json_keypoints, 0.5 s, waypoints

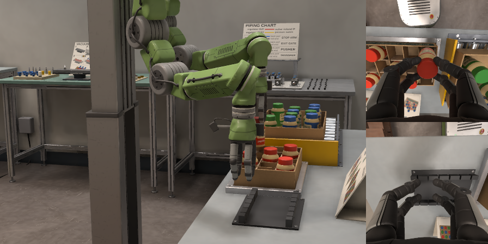R 363 -441 62, 0 -1 -100, 9 100 -1, 24, tips 19 -20 146, 18 20 146, -18 20 146, -18 -20 147. L 379 57 115, 0 0 -100, 10 100 0, 22, tips 19 19 146, 18 -19 146, -18 -17 146, -18 19 146. Base. Camera 454 -1881 474, -17 97 -19, 99 17 -1
{"right": {"points": [362.9, -440.3, 181.9, 361.3, -462.8, 62.1, 365.3, -419.2, 61.8], "thumb": [18.5, -19.9, 146.4], "index": [18.4, 19.9, 146.2], "middle": [-18.4, 19.5, 146.2], "ring": [-18.4, -20.3, 146.6]}, "left": {"points": [378.9, 56.7, 235.2, 381.3, 77.9, 115.2, 377.0, 35.7, 115.2], "thumb": [19.4, 19.4, 145.8], "index": [18.4, -19.0, 146.2], "middle": [-18.4, -17.4, 145.8], "ring": [-18.4, 19.1, 145.9]}, "base": [0.0, 0.0, 0.000]}

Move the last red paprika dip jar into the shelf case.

{"right": {"points": [362.9, -440.2, 181.9, 361.2, -463.0, 62.1, 365.3, -419.0, 61.8], "thumb": [18.5, -19.5, 146.1], "index": [18.4, 20.1, 146.2], "middle": [-18.4, 19.8, 146.3], "ring": [-18.4, -20.6, 145.8]}, "left": {"points": [380.7, 55.7, 214.1, 382.4, 69.6, 94.1, 379.4, 42.2, 94.0], "thumb": [18.4, -3.4, 135.7], "index": [20.4, 15.9, 128.2], "middle": [-16.4, 13.6, 129.9], "ring": [-16.4, -13.9, 128.9]}}
